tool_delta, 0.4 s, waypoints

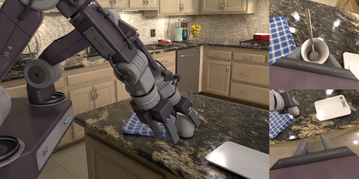R 83 346 685, 36 87 34, 69 0 -72, 55. L 200 414 948, 48 77 42, 66 1 -76, 81. Camera 480, -1 28 96, 100 3 0

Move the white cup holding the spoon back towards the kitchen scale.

R500500500 L496500504500500500490
